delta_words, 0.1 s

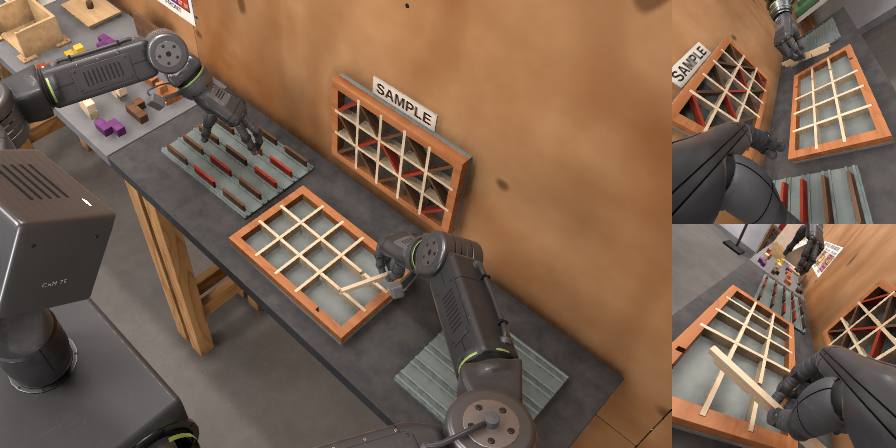R 92 915 639, -9 99 6, -46 -9 88, 1, tips 13 33 104, 18 48 104, 3 47 102, -9 33 55, -17 33 50. L -191 852 886, 0 100 0, -97 0 26, 81, tips 13 11 103, 20 -89 104, 6 -90 105, -8 -33 56, -18 -33 50. Base. Camera 995, 0 78 63, 100 0 0

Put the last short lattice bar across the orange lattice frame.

R left 36 down 5 away 15 tipaway 1 ccw 12 tipleft 1 close 1t501511496i500494498m501496498r500500500l500500500 L right 0t500500500i500500500r500500500l500500500 B500500500
